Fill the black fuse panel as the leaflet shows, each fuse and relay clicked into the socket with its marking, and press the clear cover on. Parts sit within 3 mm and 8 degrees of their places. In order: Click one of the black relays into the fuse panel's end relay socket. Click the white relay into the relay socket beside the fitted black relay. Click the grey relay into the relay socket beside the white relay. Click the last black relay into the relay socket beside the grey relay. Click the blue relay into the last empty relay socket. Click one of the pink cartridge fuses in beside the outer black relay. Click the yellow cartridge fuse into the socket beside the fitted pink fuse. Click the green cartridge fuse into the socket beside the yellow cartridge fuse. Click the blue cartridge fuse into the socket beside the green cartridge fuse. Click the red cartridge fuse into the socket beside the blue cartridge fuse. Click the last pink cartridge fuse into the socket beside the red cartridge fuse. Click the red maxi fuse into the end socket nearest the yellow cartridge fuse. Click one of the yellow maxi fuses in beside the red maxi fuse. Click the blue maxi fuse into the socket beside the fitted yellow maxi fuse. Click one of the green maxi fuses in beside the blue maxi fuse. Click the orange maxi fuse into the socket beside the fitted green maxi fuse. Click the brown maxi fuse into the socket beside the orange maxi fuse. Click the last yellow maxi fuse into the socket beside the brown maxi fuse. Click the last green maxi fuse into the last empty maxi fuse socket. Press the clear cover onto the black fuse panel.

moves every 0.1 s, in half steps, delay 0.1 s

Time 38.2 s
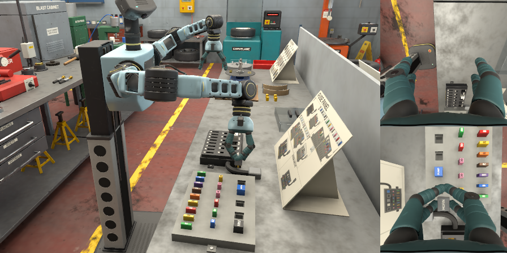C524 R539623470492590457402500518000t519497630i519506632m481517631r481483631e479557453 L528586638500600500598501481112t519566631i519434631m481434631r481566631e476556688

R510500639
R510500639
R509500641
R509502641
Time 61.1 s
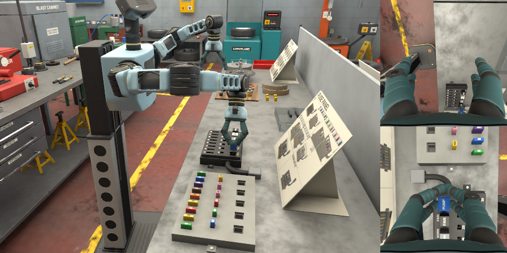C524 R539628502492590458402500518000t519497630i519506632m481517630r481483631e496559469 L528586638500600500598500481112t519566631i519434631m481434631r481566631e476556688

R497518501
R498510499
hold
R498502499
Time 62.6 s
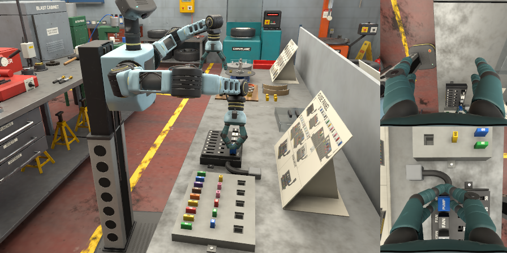C524 R539631503492590458402500518000t519497630i519506632m481517630r481483631e496561469 L528586638500600500598500481112t519566631i519434631m481434631r481566631e476556688

R498508499
R498514499
R498520499
R498522499
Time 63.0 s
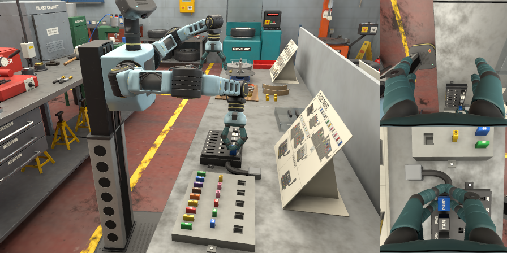C524 R539633503492590458402500518000t519497630i519506632m481517630r481483631e496561470 L528586638500600500598500481112t519566631i519434631m481434631r481566631e476556688

R498522499
R499520497m500461474
R497518497
R497506497
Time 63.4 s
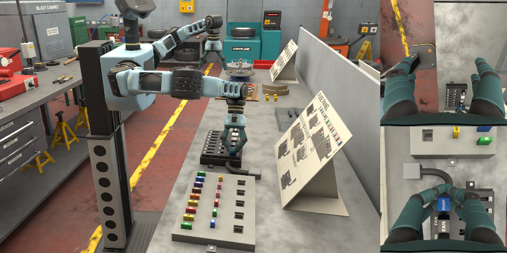C524 R539635503492591458402500518000t519497630i519506632m481517630r481483630e497562470 L528586638500600500598500481112t519566631i519434631m481434631r481566631e476556688

R497500497
R499498497
hold
hold
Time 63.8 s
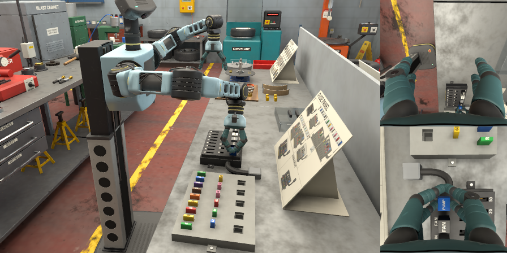C524 R540635503492591458402500518000t519497630i519506632m481517630r481483630e496562470 L528586638500600500598500481112t519566631i519434631m481434631r481566631e476556688

Rt500524485m500477489r500524488
Rm500510500r500491500
Rm500509499r500492498
R496500498t500525484m500509499
Rm500509500r500490500
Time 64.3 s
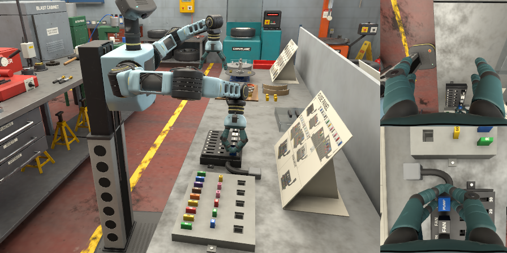C524 R540635503492590458402500518000t519497630i519506632m481523630r481479630e497562470 L528586638500600500598500481112t519566631i519434631m481434631r481566631e476556688

Rm500503501r500495501
Rm500500501r500498502
Rm500498501
hold
hold
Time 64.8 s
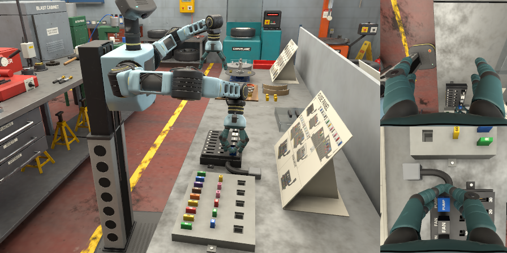C524 R539635503492590458402500518000t519497630i519506632m481528631r481473631e496562470 L528586638500600500598500481112t519566631i519434631m481434631r481566631e476556688

R498484499
R497470497
R491458481
R482456460
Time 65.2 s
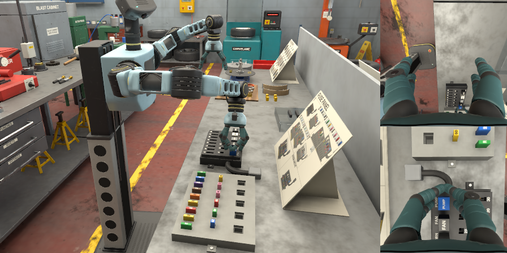C524 R539632502492591458402500518000t519497630i519506632m481527631r481473631e496561469 L528586638500600500598500481112t519566631i519434631m481434631r481566631e476556688

R473468427
R464484402
R458498386
R455504383
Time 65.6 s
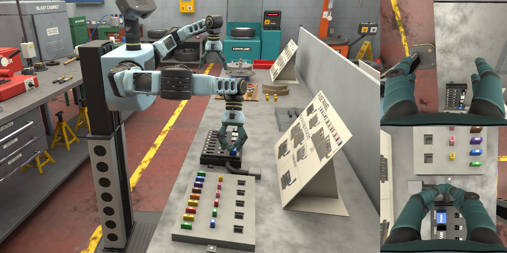C524 R535627490492591458402500518000t519497630i519506632m481527631r481473631e489559461 L528586638500600500598500481112t519566631i519434631m481434631r481566631e476556688

R455506383e416508438
R455508383e416510447
R457512383
R458518386
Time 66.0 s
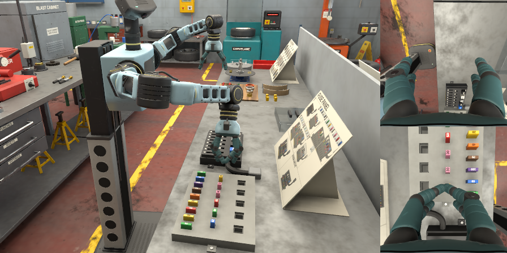C524 R527629467492591459402500518000t519497630i519506632m481527631r481473631e470561447 L528586638500600500598500481112t519566631i519434631m481434631r481566631e476556688

R463530404
R471538426
R481540457
R491538481
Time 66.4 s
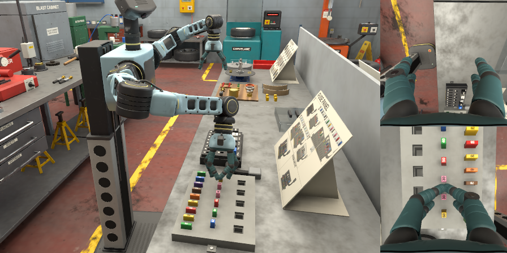C524 R523634454492591459402500518000t519497630i519506632m481527631r481473631e461565443 L528586638500600500598500481112t519566631i519434631m481434631r481566631e476556688

R496528494
R498520499
R498512499
R497506501
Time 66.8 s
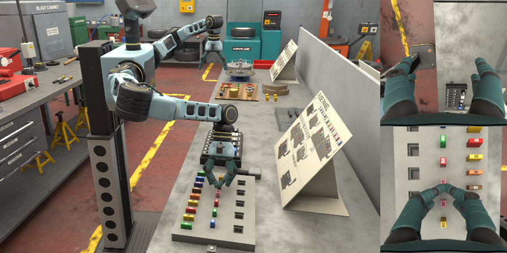C524 R522639452492590458402499518000t519497630i519506632m481527631r481473631e461566443 L528586638500600500598500481112t519566631i519434631m481434631r481566631e476556688

R497504501
hold
hold
hold
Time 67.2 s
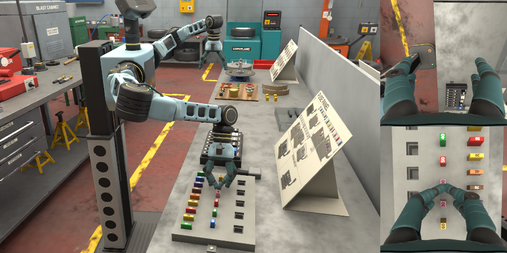C524 R522640452492590458402500518000t519497630i519506632m481527631r481473631e461566443 L528586638500600500598500481112t519566631i519434631m481434631r481566631e476556688

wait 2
Rt500499501i500496498m500496500r500505500
Ri500498499
Rm500495500r500505500
Rm500496500r500505500
Rm500496500r500505500
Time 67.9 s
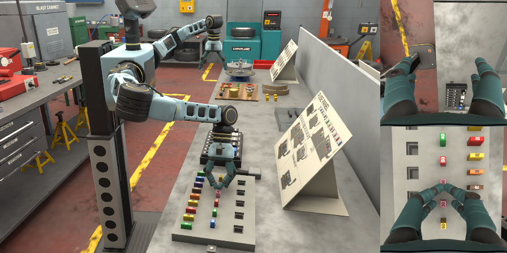C524 R522640452492591458402500518000t519495632i519508632m481523631r481478631e461567443 L528586638500600500598500481112t519566631i519434631m481434631r481566631e476556688

Rm500496500r500505500
Rm500496500r500505500
Rm500496500r500505500
Rm500496500r500505500
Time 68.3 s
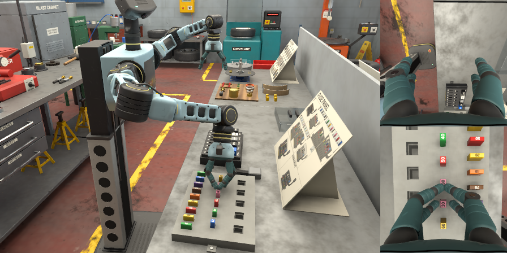C524 R522640452492591458402500518000t519495632i519508632m481518631r481484631e461567443 L528586638500600500598500481112t519566631i519434631m481434631r481566631e476556688

Rm500496500r500505500
Rm500496500r500505500
Rm500496500r500505500
Rt500502499m500499500r500501500
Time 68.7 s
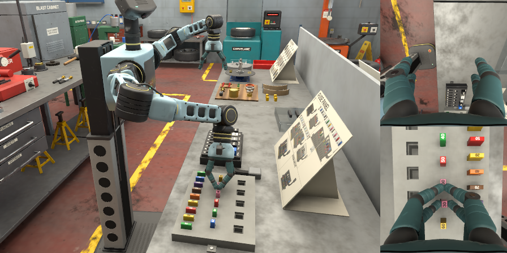C524 R522640452492591458402500518000t519495632i519508632m481515631r481488631e461567443 L528586638500600500598500481112t519566631i519434631m481434631r481566631e476556688

Rt500509496i500485493m500489496r500511495
Rt500518489i500472482m500475486r500525485
Rt500526482i500460469m500463475r500537473
R498496499t500527480i500459465m500461471r500538470
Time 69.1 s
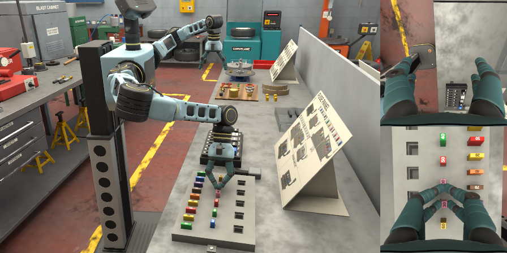C524 R522640452492591458402500518000t519497630i519506632m481512630r481490630e461567443 L528586638500600500598500481112t519566631i519434631m481434631r481566631e476556688

R497480501t500526481m500462472
R499458502t500526482
R500434511
R502422525
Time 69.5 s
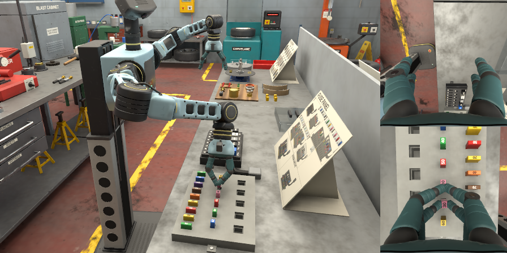C524 R522635452492591458402500518000t519498629i519506632m481512630r481491630e460566443 L528586638500600500598500481112t519566631i519434631m481434631r481566631e476556688

R508430558e529470513
R514446589
R516466614
R518484625
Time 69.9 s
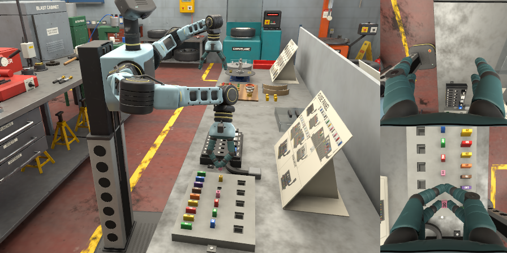C524 R524624463492591458402500518000t519498629i519506632m481512630r481491630e463562444 L528586638500600500598500481112t519566631i519434631m481434631r481566631e476556688

R520494631
R520500631
R520500631
R517500632
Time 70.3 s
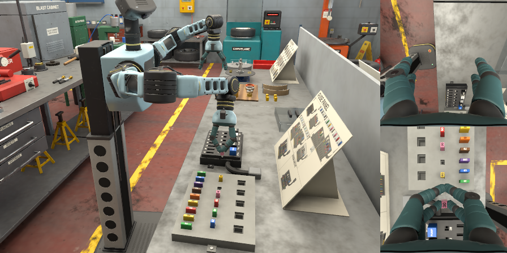C524 R527623485492590457402500518000t519498629i519506632m481512630r481491630e478558452 L528586638500600500598500481112t519566631i519434631m481434631r481566631e476556688

R517500632e583488581
R519500632e579490590
R519502632
R519502632
